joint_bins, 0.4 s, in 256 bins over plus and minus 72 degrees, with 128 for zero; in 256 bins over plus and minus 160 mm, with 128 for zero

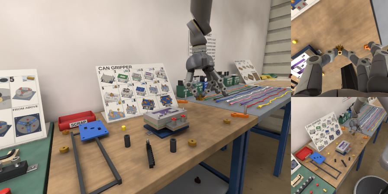R joints -9 41 -34 110 19 45 69, 543 -170 114, -2 -4 -100, -54 -84 5, 7, tips 0 -15 176, 30 94 176, 0 15 178, -30 97 176. Torso joints 880. Base. Camera 153 340 241, 85 -48 -22, -50 -86 -6

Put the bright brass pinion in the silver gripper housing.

104 125 125 134 129 128 159 0 128 128 128 128 128 128 128 128 128 128 128 128 128 128 128 128
